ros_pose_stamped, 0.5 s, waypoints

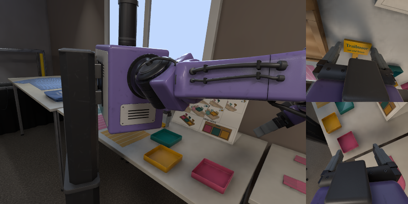R 470 -278 246, -11 63 -77, 99 17 0, 94. L 384 324 19, -9 -4 -100, 43 -90 0, 94. Base. Camera -112 -601 473, 40 87 -29, 92 -40 8
right_pose: {position: {x: 0.4703, y: -0.2781, z: 0.2462}, orientation: {x: -0.605, y: -0.719, z: -0.220, w: 0.261}}
right_gripper: {position: 0.0940}
left_pose: {position: {x: 0.3843, y: 0.3240, z: 0.0188}, orientation: {x: 0.975, y: 0.218, z: -0.048, w: 0.009}}
left_gripper: {position: 0.0938}
base: {forward: 0.0000, left: 0.0000, turn_left: 0.000}

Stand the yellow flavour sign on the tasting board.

right_pose: {position: {x: 0.4703, y: -0.2781, z: 0.2461}, orientation: {x: -0.605, y: -0.719, z: -0.220, w: 0.262}}
left_pose: {position: {x: 0.3849, y: 0.3240, z: 0.0212}, orientation: {x: 0.965, y: 0.215, z: -0.149, w: 0.035}}
